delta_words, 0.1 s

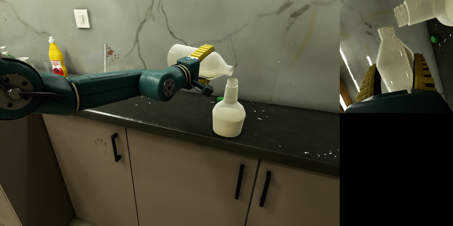R 116 180 669, 63 0 77, -5 100 5, 78. Camera 391, -1 46 89, 100 2 0

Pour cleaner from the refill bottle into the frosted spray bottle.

R left 5 away 3 tipnear 4 tipright 5 close 9
